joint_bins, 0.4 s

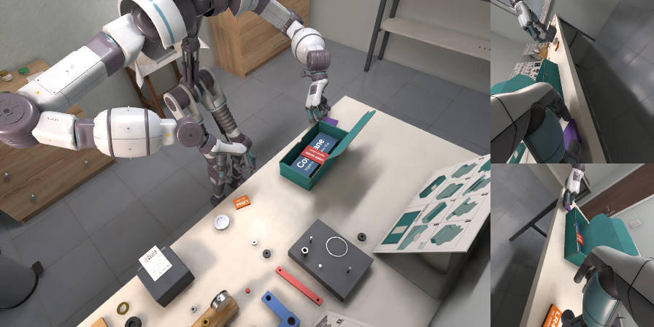R joints 61 89 -72 139 39 -33 1, 475 -302 92, 38 -20 -91, 47 88 0, 37, tips 23 19 142, 23 98 144, 9 54 93. L joints 19 51 -23 129 52 -51 -53, 528 186 11, 53 5 -85, -10 99 -1, 25, tips 25 -26 134, 25 -88 136, 9 -55 79. Torso joints 510. Base. Camera 946 -709 907, -47 44 -77, 76 64 -10

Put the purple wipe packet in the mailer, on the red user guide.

129 128 128 129 128 127 128 79 128 128 128 128 128 128 128 128 128 137 129 129 115 143 130 116 21 128 128 128 128 128 128 128 128 128 127 128 128 128
